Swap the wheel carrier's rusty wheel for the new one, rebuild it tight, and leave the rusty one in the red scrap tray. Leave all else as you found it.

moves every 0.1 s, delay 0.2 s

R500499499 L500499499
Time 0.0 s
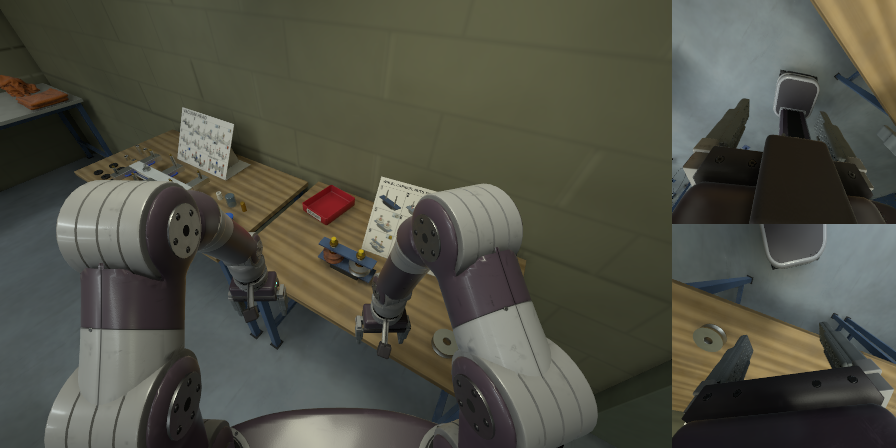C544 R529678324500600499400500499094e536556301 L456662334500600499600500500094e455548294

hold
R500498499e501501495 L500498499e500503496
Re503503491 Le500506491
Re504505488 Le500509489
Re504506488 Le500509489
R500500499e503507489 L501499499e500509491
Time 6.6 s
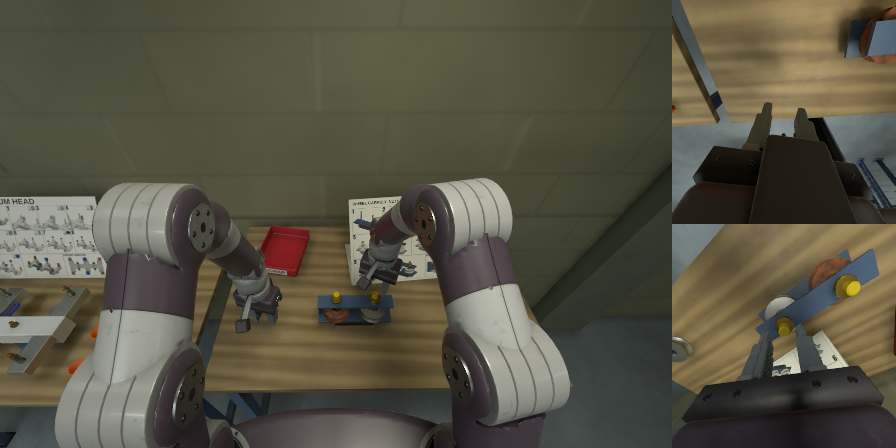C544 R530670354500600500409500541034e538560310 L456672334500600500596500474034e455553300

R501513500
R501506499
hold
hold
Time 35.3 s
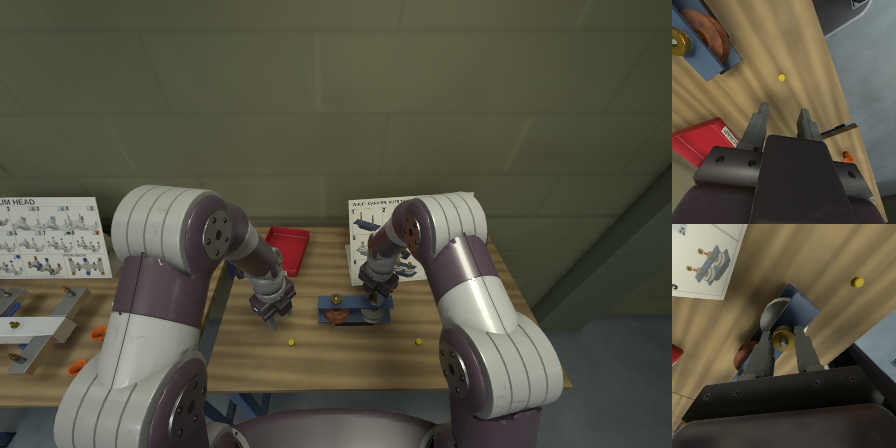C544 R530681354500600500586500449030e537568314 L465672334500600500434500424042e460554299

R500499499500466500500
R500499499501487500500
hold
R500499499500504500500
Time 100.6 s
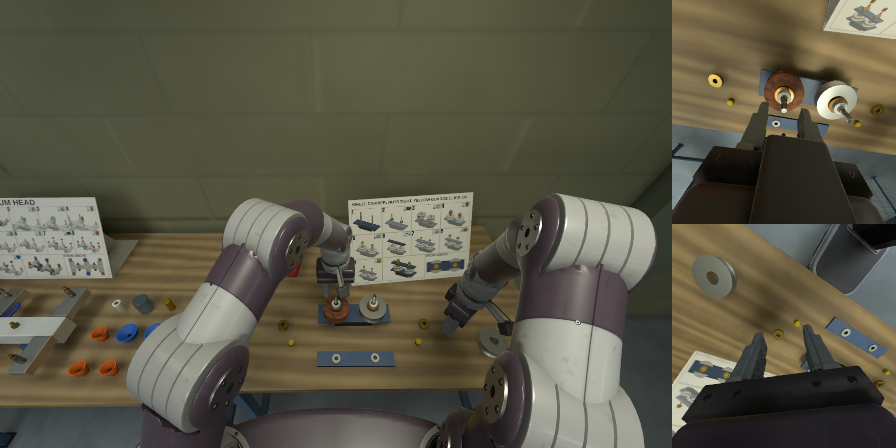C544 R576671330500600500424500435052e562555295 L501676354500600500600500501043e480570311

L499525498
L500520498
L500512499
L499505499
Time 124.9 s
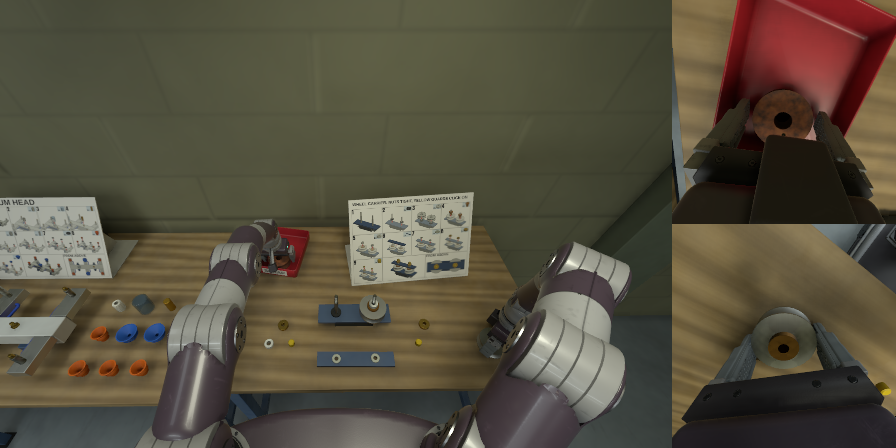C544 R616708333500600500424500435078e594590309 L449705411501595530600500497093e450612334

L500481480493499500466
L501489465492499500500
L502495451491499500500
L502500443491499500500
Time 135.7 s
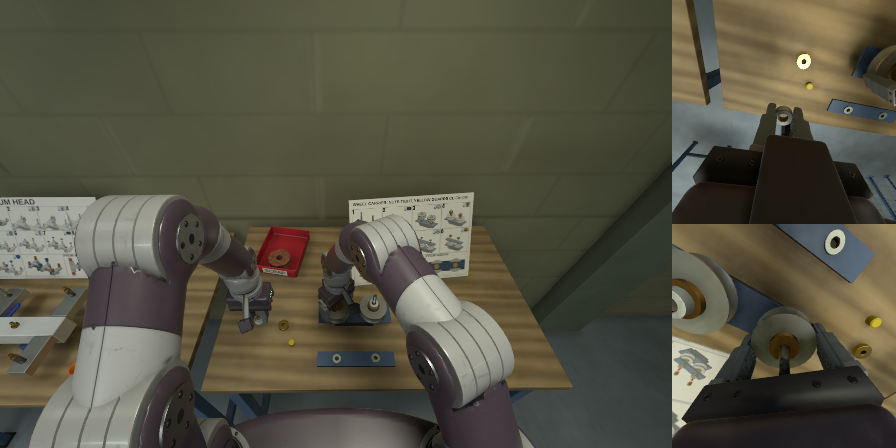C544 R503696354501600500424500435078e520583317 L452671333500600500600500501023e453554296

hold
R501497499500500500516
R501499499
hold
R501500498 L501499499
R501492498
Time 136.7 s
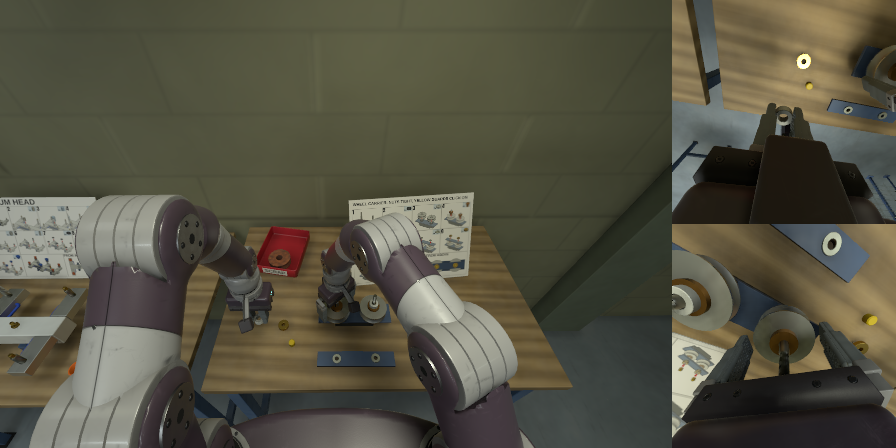C544 R503692354501600500424500435094e521578315 L452671333500600500600500501023e453554296

R502460498499499500462 L502499500
R509468498499493500500 L510498503
R519476496500487500500 L520497507500500499500
R535483494500483500500 L534496513
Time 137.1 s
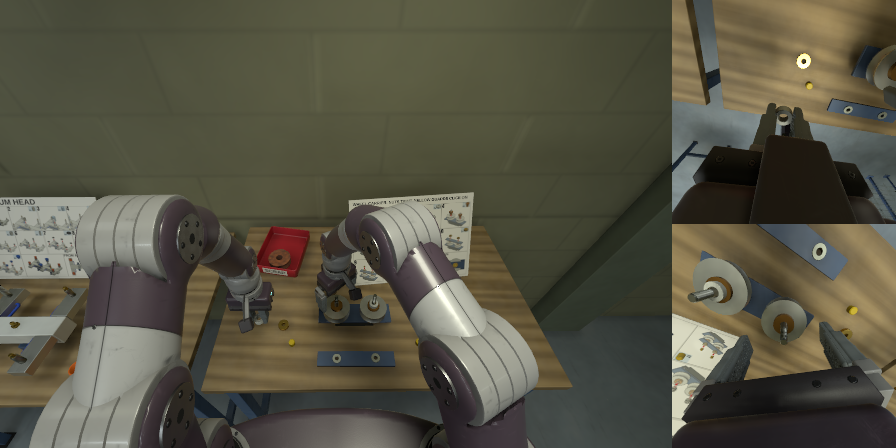C544 R503675355500600500425500434070e524567310 L453671334500600500600500501023e454554297

R549488491500482500500 L545495517
R557493490499484499500 L551495520
R559497490499485499500 L553496520
R559499489500486499500 L553498521
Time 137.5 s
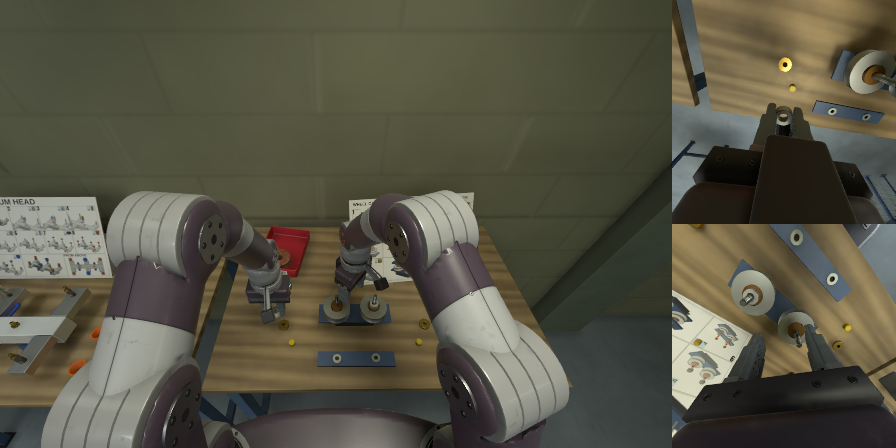C544 R519669352499600501443500418056e535561305 L468670340499600500600501501023e463556300

R559500489500487499500 L552500520
R559502489500487499500 L550503520
R558503490500486499500 L546507518
R558504489500486498500 L533510513
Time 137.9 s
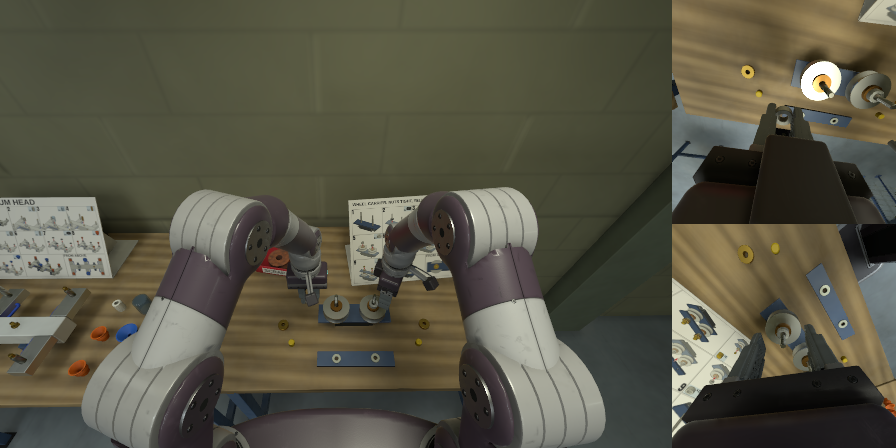C544 R543669348499600500460500408056e547558303 L489670349499600500600501501023e474562305

R557504489500485498500 L519511508
R551504490500483498500 L508508503
R542503491500483498500
R526502494500486498500
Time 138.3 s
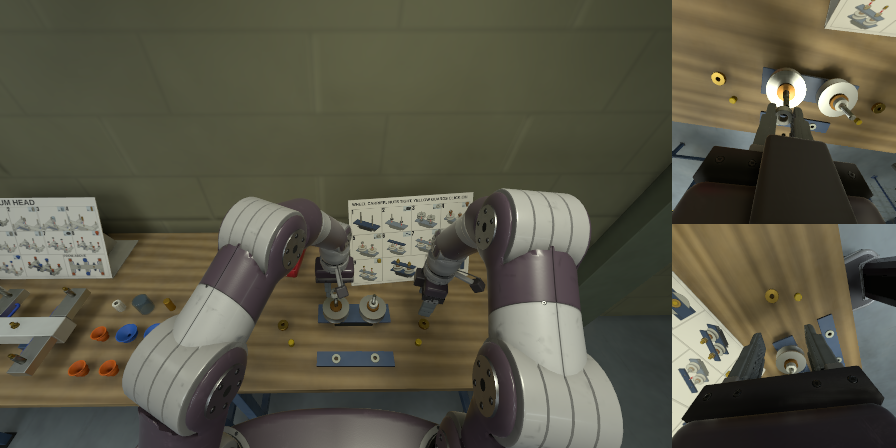C544 R566671344499600500481500402056e559558302 L501674354499600500600501501023e479568309

R512501497500490499500
hold
R500499499500498499500
hold
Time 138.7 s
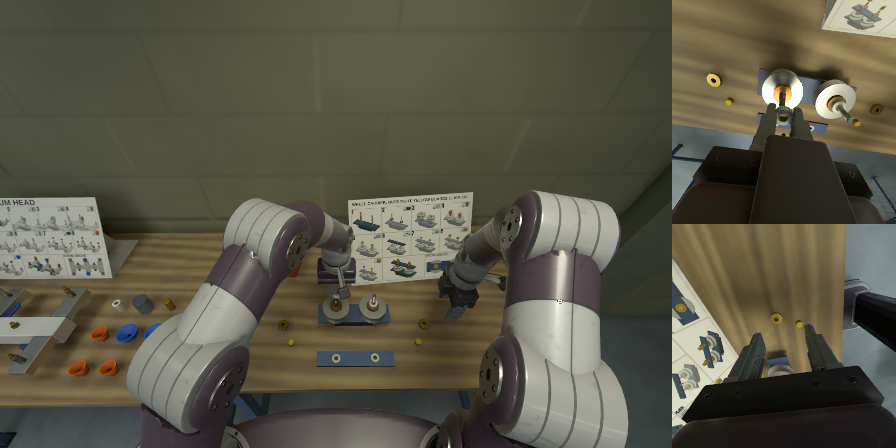C544 R576672342499600500499500400056e563559302 L501674354500600500600500501023e479568309

hold
hold
hold
R498499499 L498499499
hold
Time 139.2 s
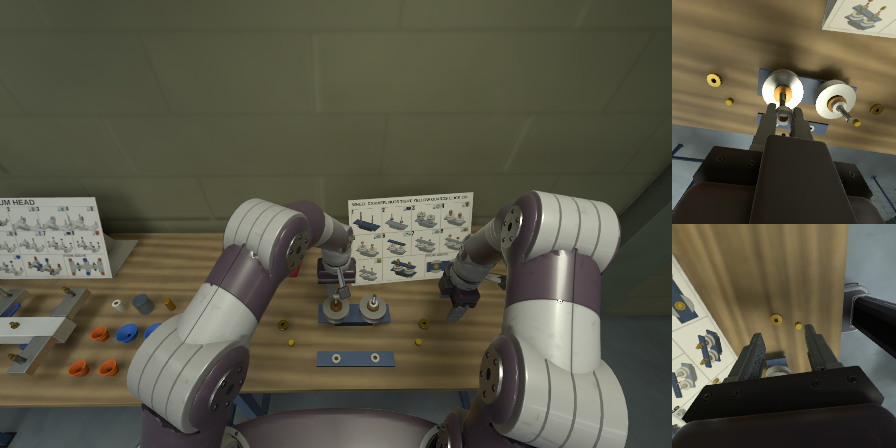C544 R576672342500600500500500400056e562559302 L501674354500600500600500501023e479568309

L498499499
hold
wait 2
L499501500
L499502500
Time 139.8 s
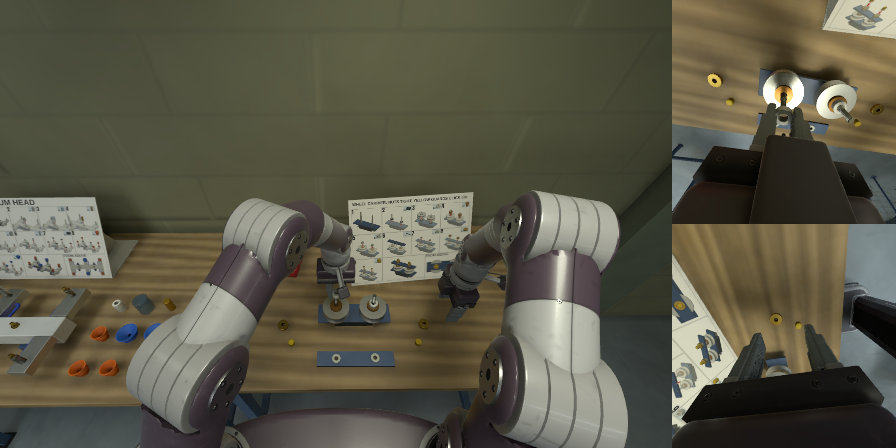C544 R576672342500600500500500400056e562559302 L501674354500600500600500501023e479568309

L499504500
L499505499
L499505499
L499504499
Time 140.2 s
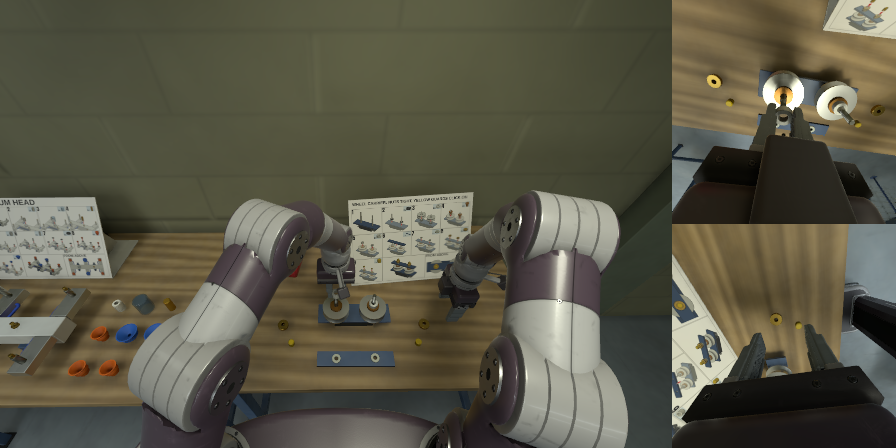C544 R576672342500600500500500400056e562559302 L501676354500600500600500501023e479569310

L499502499
hold
hold
L499510499
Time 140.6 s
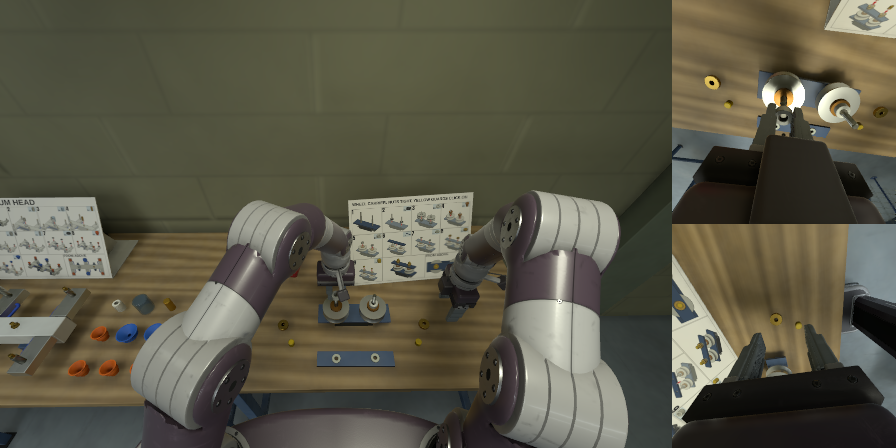C544 R576672342500600500500500400056e562559302 L501678354500600500600500501023e480570310

L499520499
L499526500
L499524500
L499517499
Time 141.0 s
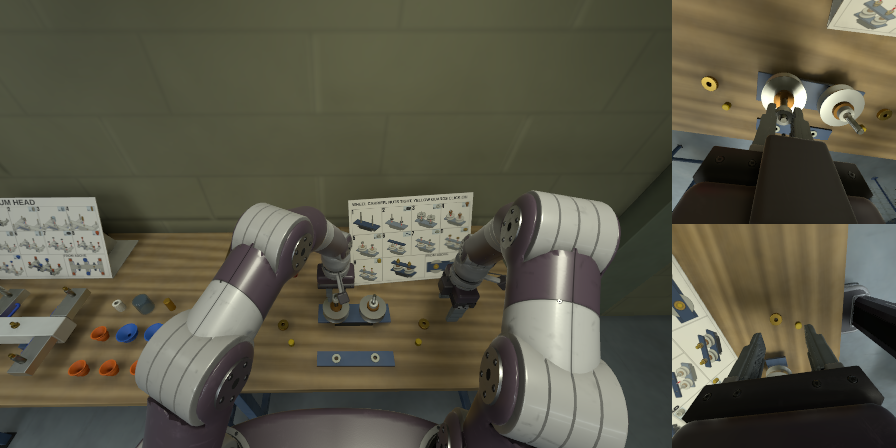C544 R576672342500600500500500400056e562559302 L501683355500600500600500501023e481575313

L499507499
L499502499
hold
hold
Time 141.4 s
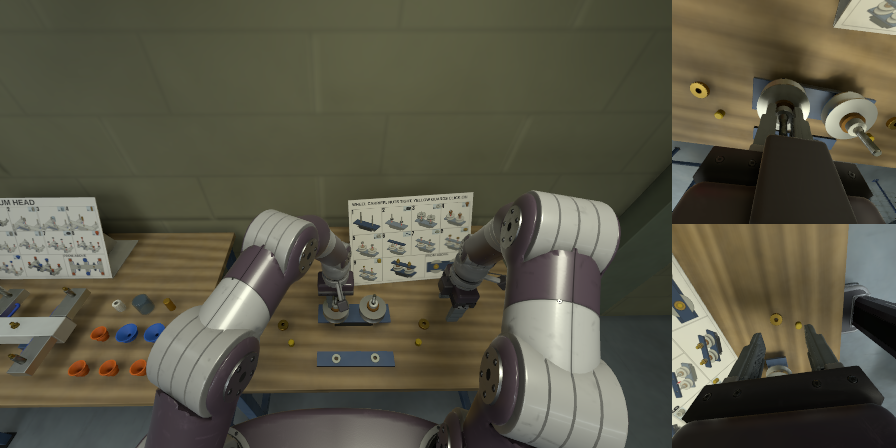C544 R576672342500600500500500400056e562559302 L501689355500600500600500501023e481578315

L499500499499500500519
hold
hold
hold
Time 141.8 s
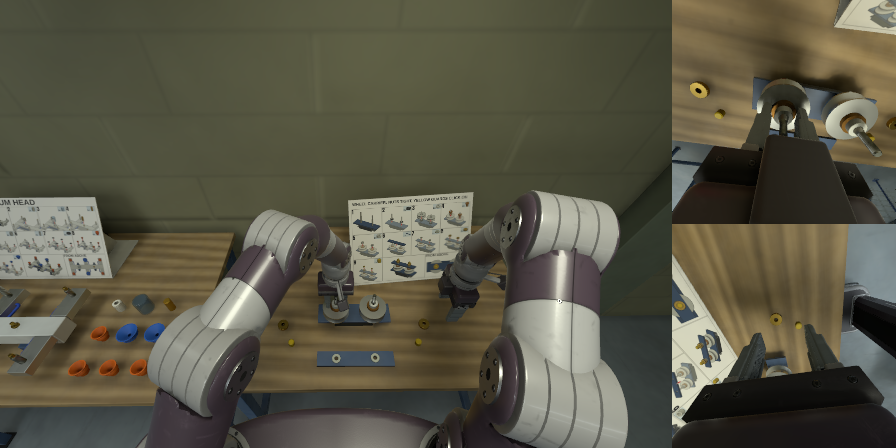C544 R576672342500600500500500400056e562559302 L501690354500600499600500501042e481578315

R497499498
R490503496
R480507493 L499497499
R467512490 L499488499
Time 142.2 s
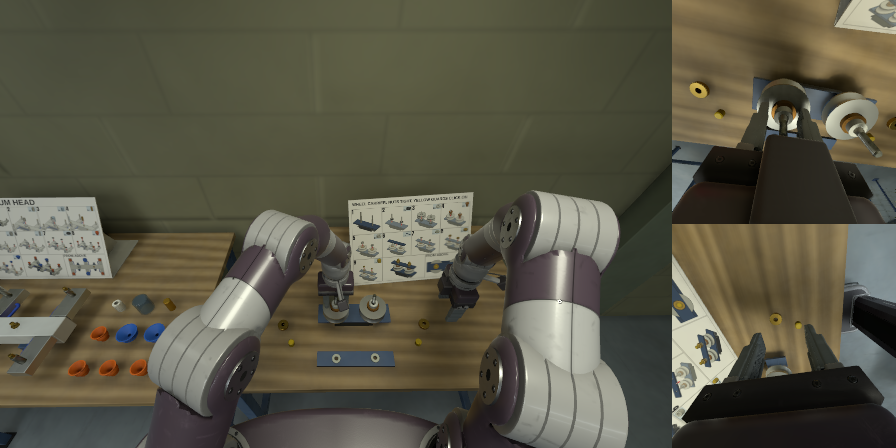C544 R574673341500600500500500400056e561559302 L500690354500600499600500501042e481578315

R456516486 L499477499
R451519484 L499467498
R450519483500500501500 L498463498500499500500
R449520483 L493469498500494500500
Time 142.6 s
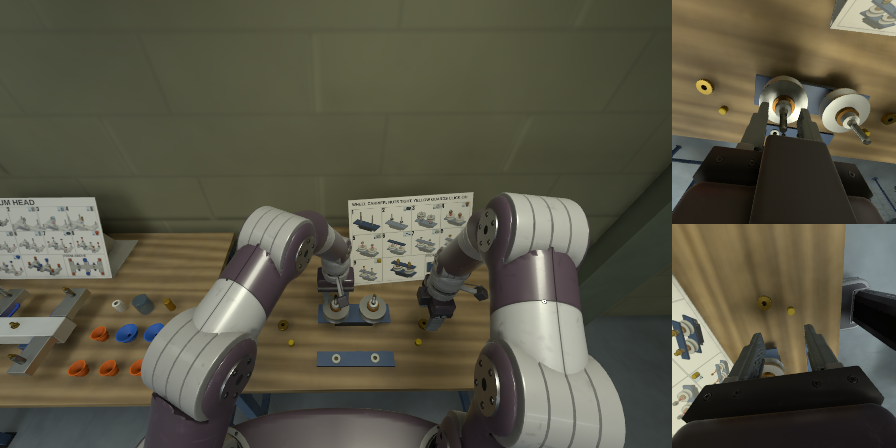C544 R558679337501600500500500400056e553561303 L501681354500600500600500501042e480572312

R449520483 L486480497500489500500
R449520483 L473492495500485500500
R448520483 L461500493500483500500
R449519484 L454508492500484500500
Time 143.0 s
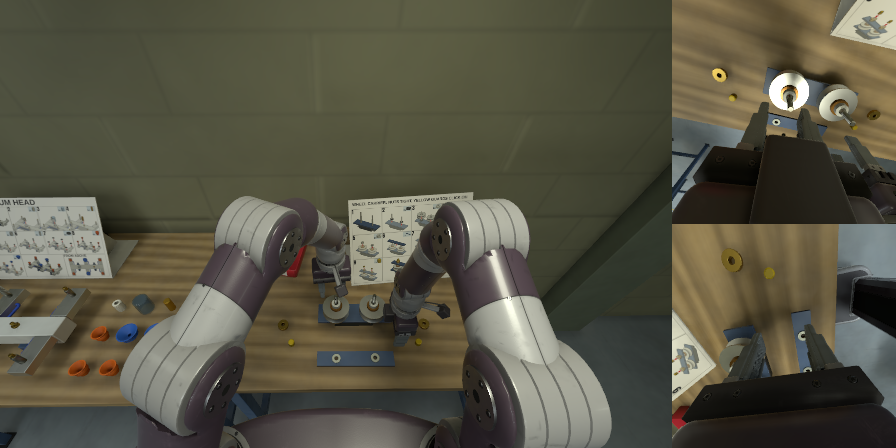C544 R537688330501600500500500400056e540565306 L495672353500600500599500515042e475565308

R453518484 L452515491500485500500
R463514487 L454522491500486500500
R475510492 L458528492499487501500
R488505495 L463534493499488501500
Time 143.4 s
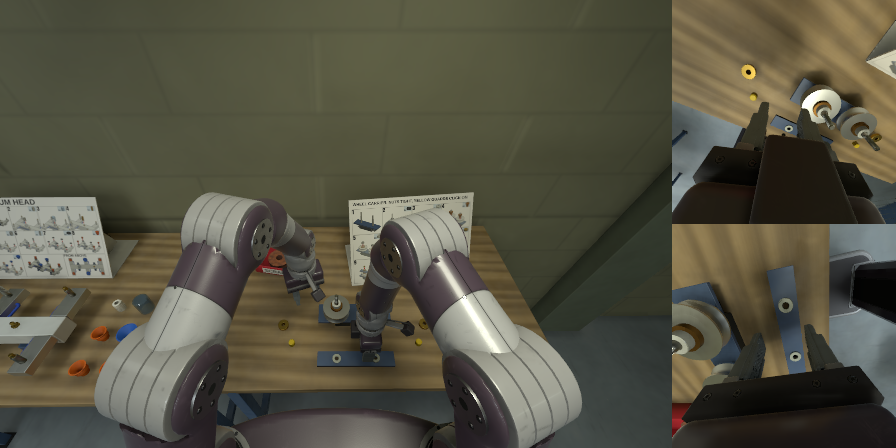C544 R519696325501600500500500400056e526571307 L476678350501600500593499537042e466565309

R496501498 L469538494500488501500
L476542495501488501500
L484541496501489501500
L491533498501492501500
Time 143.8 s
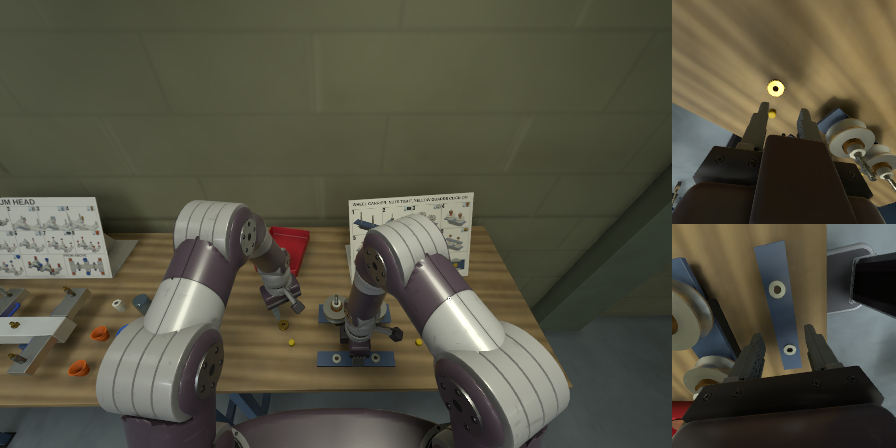C544 R516697324500600500500500400056e524572306 L463694348501600499585500552042e460575316

L497523499501495501500
L500511499
L500503499
hold
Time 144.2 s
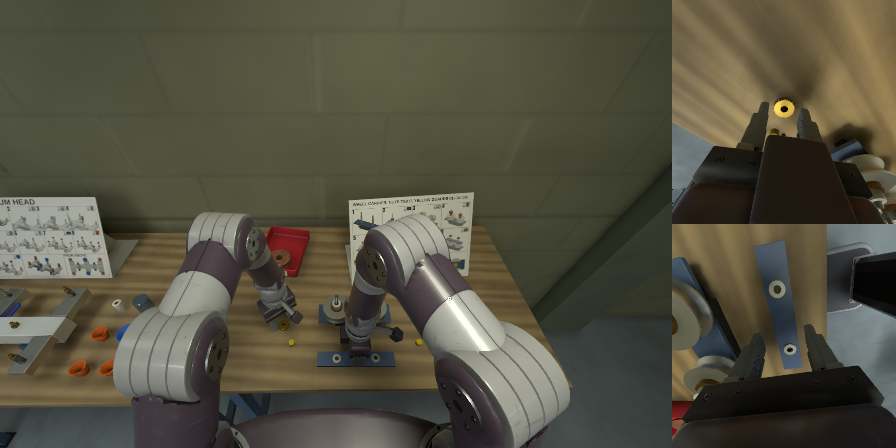C544 R516697323500600500500500400056e524572306 L460705347500600500580500560042e459583320

hold
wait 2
L502499499
R501500499
hold
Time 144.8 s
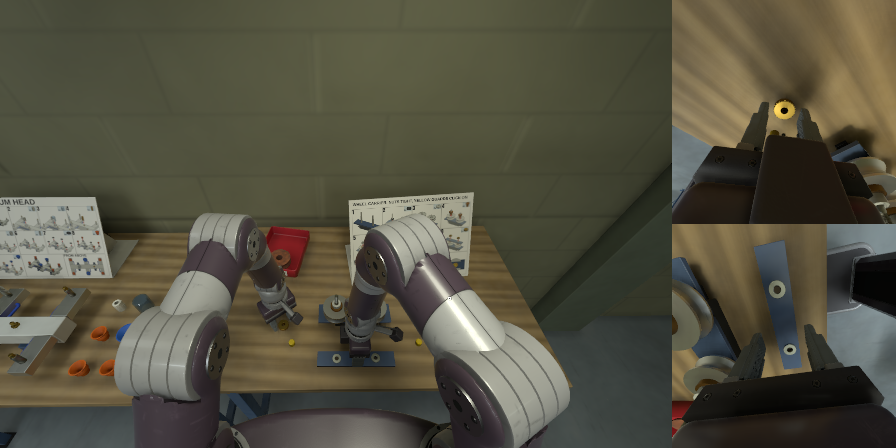C544 R516697324500600500500500400056e524572306 L460705347500600500580500559042e459583320

hold
hold
R501511499500501500500 L500509499
R501523499 L501516499
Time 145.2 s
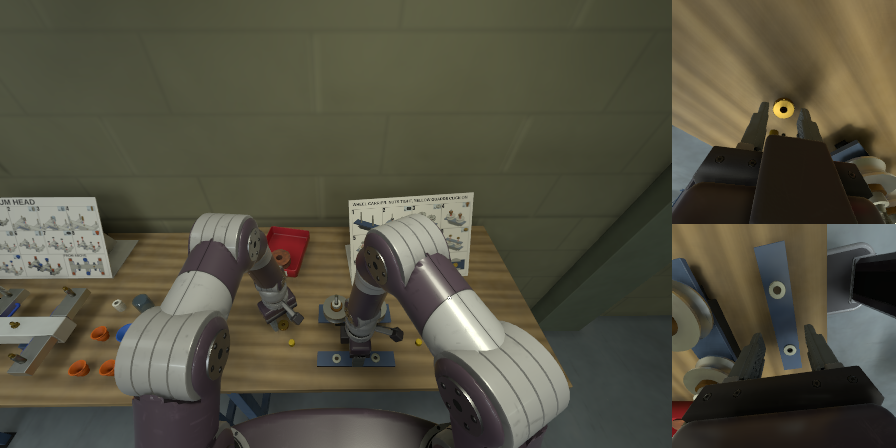C544 R516697324500600500500500400056e524572306 L461705347500600500580500559042e459583320

R501529499 L501514500
R501527500 L500506499500500499460
R501518499 L500501499500500499460
R500508498 L500499498500500500460
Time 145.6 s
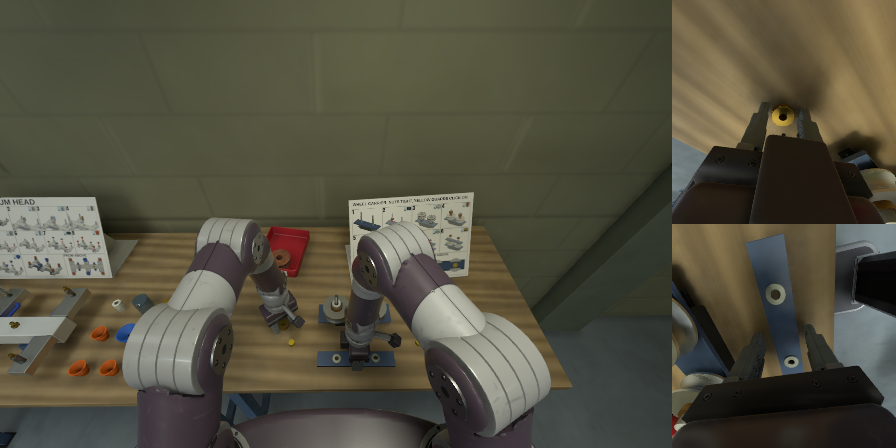C544 R517708323500600499499499400056e522582311 L461710347500600500580500559040e459587322

hold
hold
hold
R501499500500500500460
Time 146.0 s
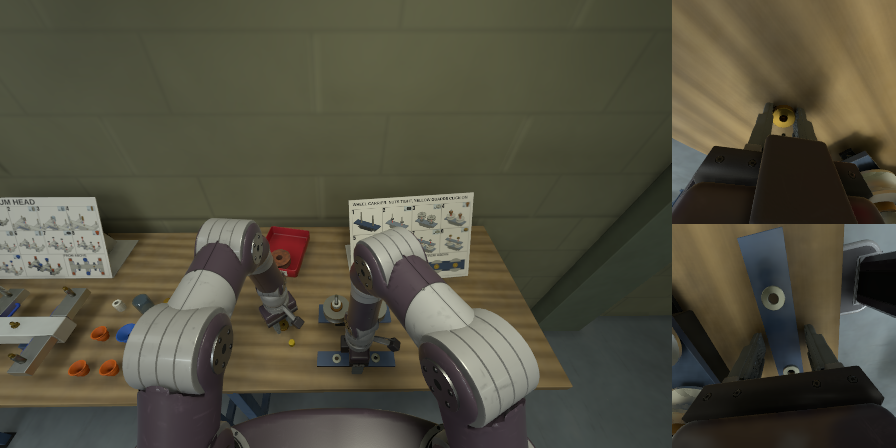C544 R516710323500600500499500400056e521584312 L461710347500600500580500560031e459587323

R501499500500500500460
R500499499500500500460
hold
hold
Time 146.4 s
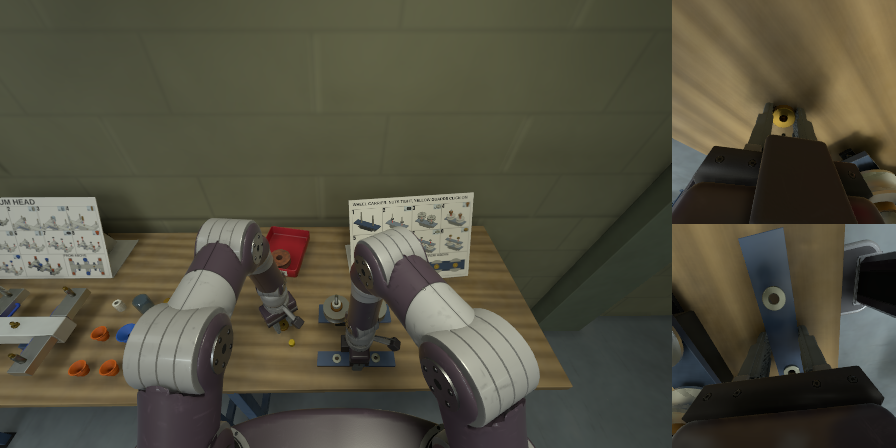C544 R517710324500600500499500400039e521584312 L461710347500600500580500559031e459587322

hold
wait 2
R500495499 L501496499
R500489499 L500492499500499500500
R500482501 L500486499500494500500
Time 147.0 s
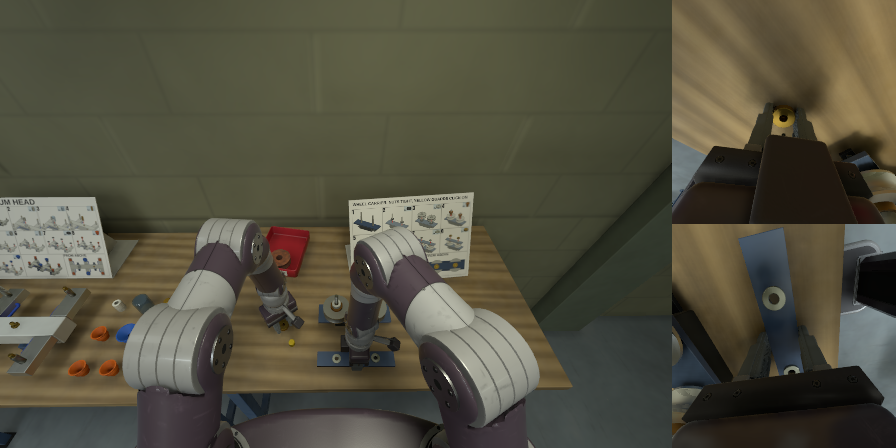C544 R517710323500600500499500400040e521584312 L461710347500600500580500559031e459587322

R501478502 L500481498500489500500
R501475504 L499476497500485500500
R500475505 L498472497500483500500
R499476507 L497470496500482500500
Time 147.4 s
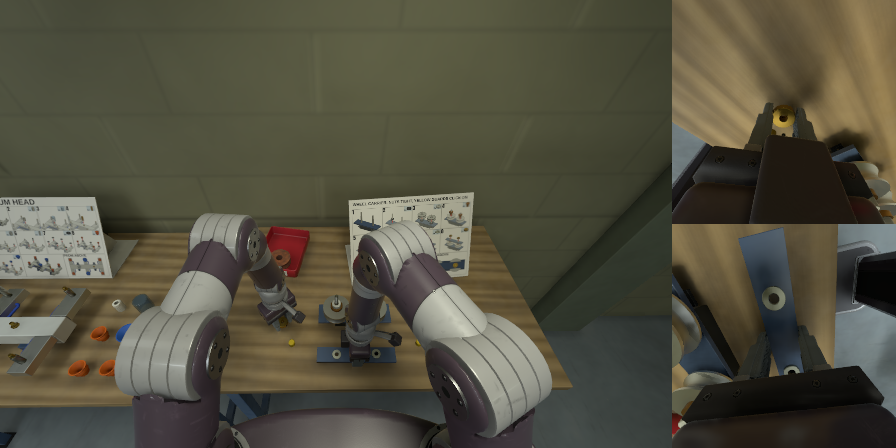C544 R517702324500600500499500400040e523577309 L460703347500600500571500570031e458581319

R500477508 L496470495500482500500
R500477509 L496470494499482500500
R500478510 L496471494499482500500
R500479511 L495472494500482500500
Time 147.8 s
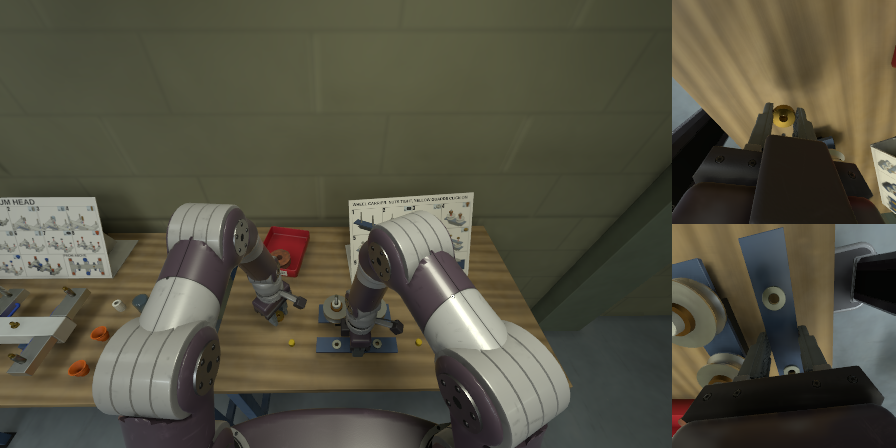C544 R517693328500600500499500400040e526570306 L459690345500600500550500586031e457570313

R500479511 L495473494500482500500
R500479512 L496475494500482500500
R500479512 L496477494499482500500
R500480513 L496480495499482500500
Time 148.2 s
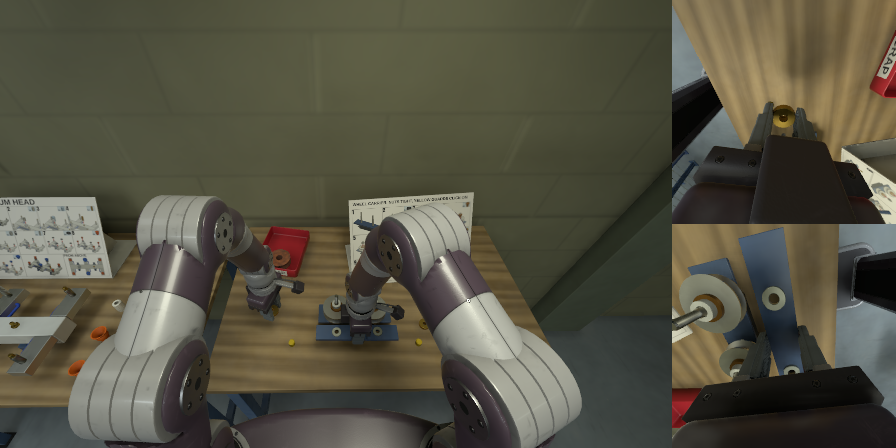C544 R517685333500600500499500400040e528565304 L457679343500600500526500597031e456562306

R501481513 L496483495500482500500
R500481513 L497487496500483500500
R500481514 L499491496500484500500
R500481515 L500494498500487500500
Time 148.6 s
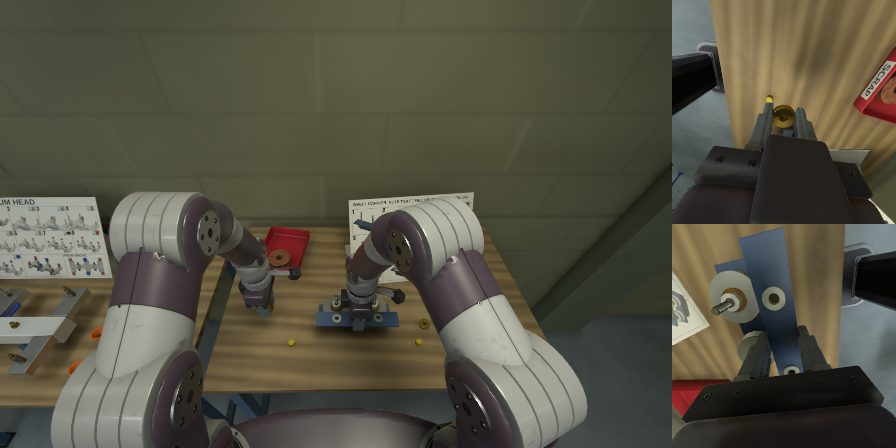C544 R517677339500600500499500400040e530562303 L455672342500600500500500600031e455557301

R500482515 L500497499500491500500
R500484517
R500486518
R500490517
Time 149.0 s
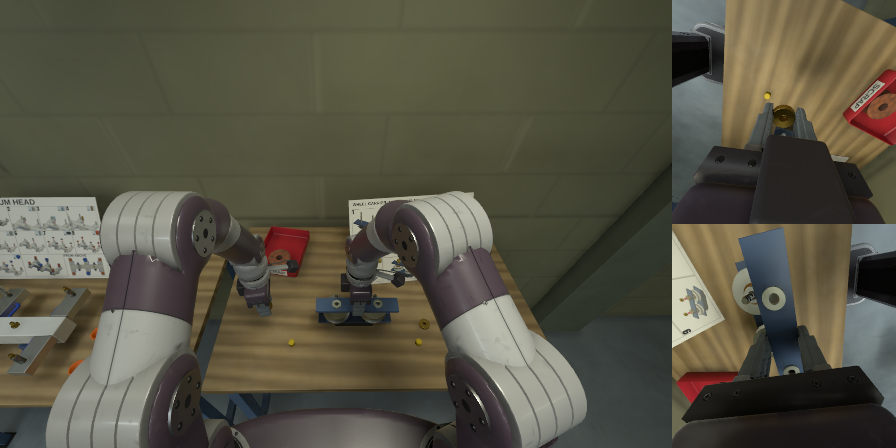C544 R517671346500600500499500400040e531560304 L455671341500600500486500599031e455557301

R500494516
R501502512
R501508509501499500500
R500510504
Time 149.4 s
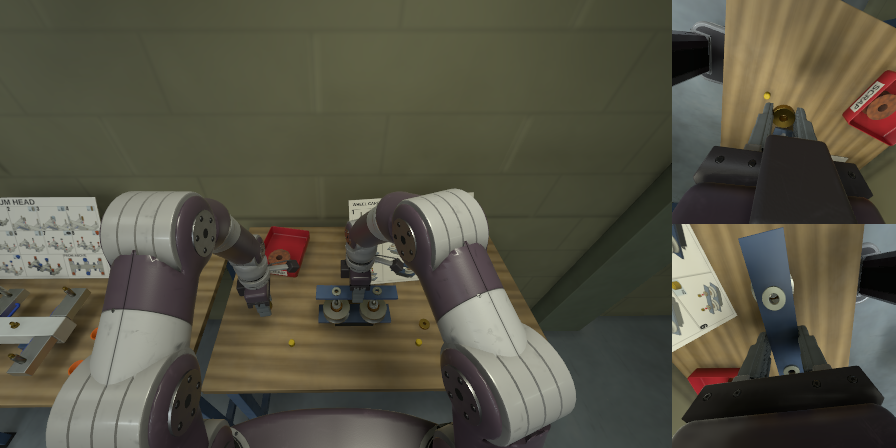C544 R517669353500600499499499400040e532562307 L455671341500600500486500599031e455557300

R500509501
R500504499
hold
hold
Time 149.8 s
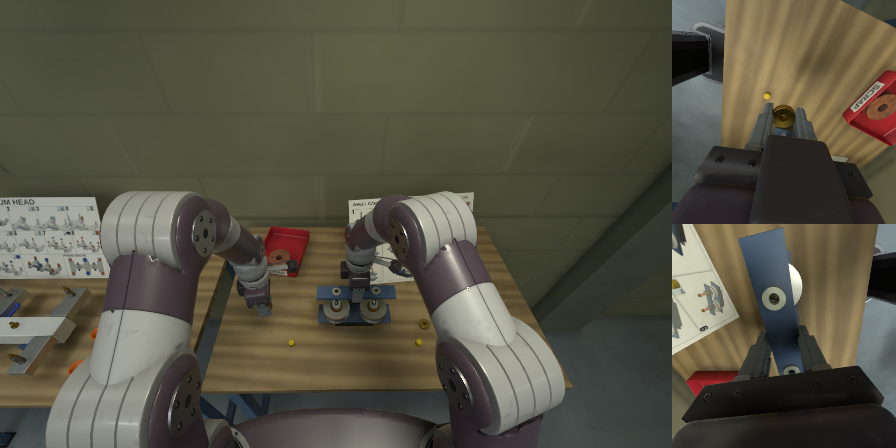C544 R517674355500600500500500400040e531565309 L455671341500600500486500599031e455557300

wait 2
R500500499500501501500
R500503499500502501500
R500504499
R500504499
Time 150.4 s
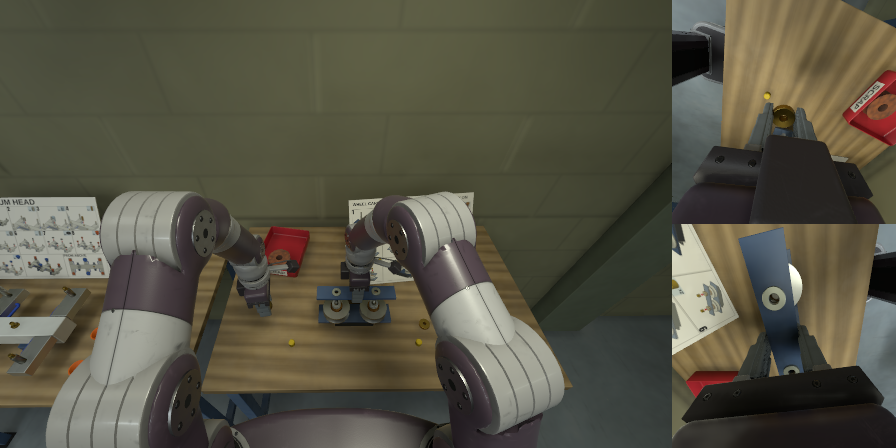C544 R517674355500600500499500400040e531566310 L455671341500600500486500599031e455557300

R500504499
R500504499
hold
R501499498
